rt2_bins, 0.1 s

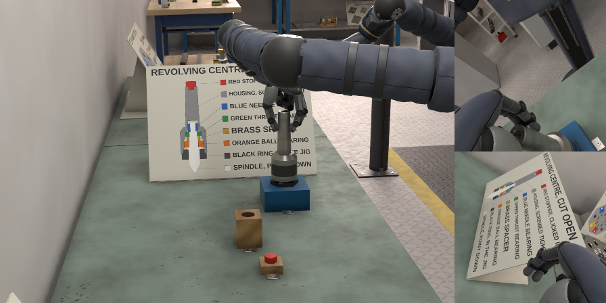R 480 -219 219, 0 0 -100, 99 11 0, 47, tips 15 16 124, 24 78 126, 6 78 125, -10 40 66, -21 39 59. L 512 62 185, 1 0 -100, 84 54 0, 21, tips 16 -29 124, 24 -64 125, 7 -66 125, -10 -43 56, -22 -42 51. Base. Camera -117 1423 609, 47 -83 -31, -87 -49 -3

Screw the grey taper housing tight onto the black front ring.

0 128 128 128 128 128 128 131 128 128 128 128 128 128 128 128 128 128 128 128 128 128 128 128 128 128 128 128 106 238 128 128 128 128 128 128 128 128 128 128 128 128 128 128 128 128 128 128
